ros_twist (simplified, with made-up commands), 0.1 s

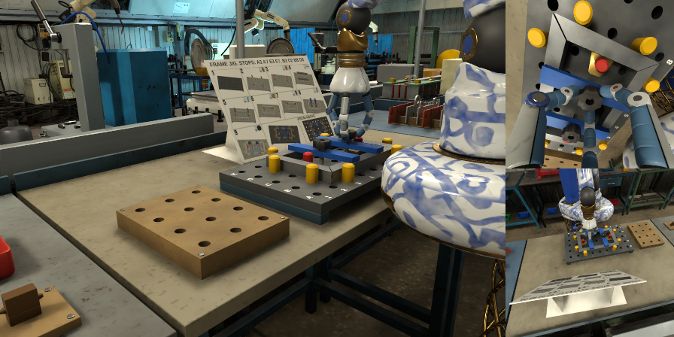R 222 -288 101, 0 0 -100, -60 80 0, 37, tips 0 -27 147, 23 13 147, -24 14 147. Base. Camera 432 638 298, 2 -96 -29, -100 -1 -2

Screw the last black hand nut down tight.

twist: {linear: {x: 0.000, y: 0.000, z: 0.000}, angular: {x: 0.00, y: 0.00, z: 0.00}}
gripper: {position: 0.019}
thumb: {thumb_x: 0.000, thumb_y: 0.105, thumb_z: -0.031}
index: {index_x: -0.114, index_y: -0.057, index_z: -0.051}
middle: {middle_x: 0.071, middle_y: -0.048, middle_z: -0.046}
cmd_vel: {linear: {x: 0.000, y: 0.000}, angular: {z: 0.00}}
